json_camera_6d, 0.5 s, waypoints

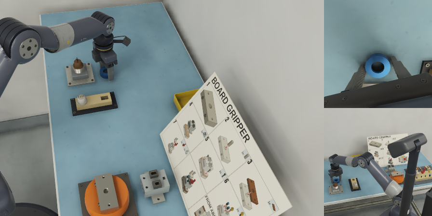R -217 -143 1257, -6 64 77, 54 67 -52, 62. Camera 892, 7 -65 -76
{"arm": {"position": [-0.217, -0.143, 1.257], "rotation": [0.842, -0.379, 0.383, 0.536, 0.668, -0.516], "gripper": 0.062}}

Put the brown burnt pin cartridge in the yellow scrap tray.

{"arm": {"position": [-0.216, -0.173, 1.222], "rotation": [0.842, -0.375, 0.389, 0.536, 0.667, -0.517], "gripper": 0.062}}
